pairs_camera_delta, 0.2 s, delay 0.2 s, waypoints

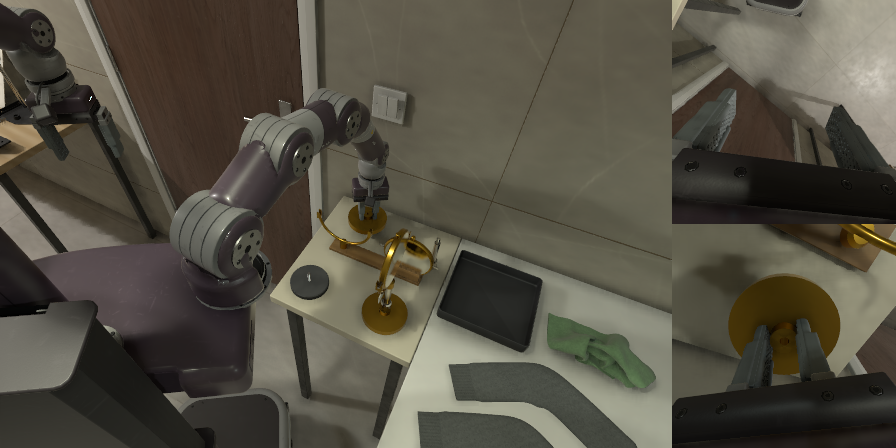R 93 -30 1151, 0 68 74, -100 7 -7, 27. L -478 -143 770, 0 68 74, -100 7 -7, 94. Base. Camera 891, 0 -68 -74

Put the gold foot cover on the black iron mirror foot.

R: position x=+0 y=-2 z=-2 rotation rx=+0.2 ry=+0.0 rz=+0.0 grip=-27 | L: position x=-1 y=+0 z=+0 rotation rx=+0.1 ry=+0.0 rz=+0.0 | base forward=+0 left=+0 turn_left=+0.0
